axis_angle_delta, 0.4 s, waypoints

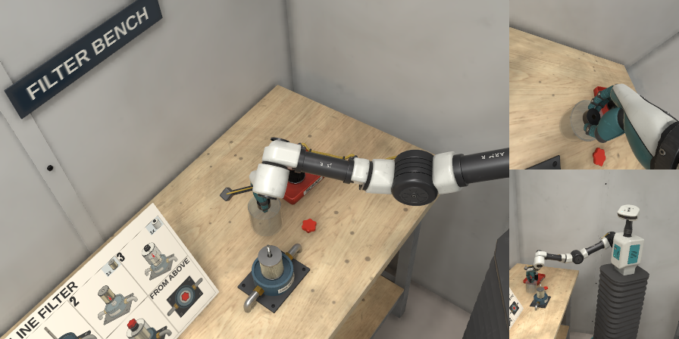R 670 -294 107, 0 0 -100, 33 -94 0, 27, tips 15 25 124, 24 66 125, 6 68 126, -10 40 63, -21 40 56. Base. Camera 454 576 1254, 16 -64 -75, -99 -11 -12

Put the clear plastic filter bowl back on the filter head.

position: 0.1 0.8 8.3; rotation: 0.22 -0.28 0.93 0.2; gripper: 1.2; thumb: 0.3 2.9 -1.1; index: -0.2 -1.5 -0.6; middle: -0.1 -1.6 -0.7; ring: 0.0 0.0 -0.4; little: 0.0 0.0 -0.2
base: 0.0 0.0 0.0
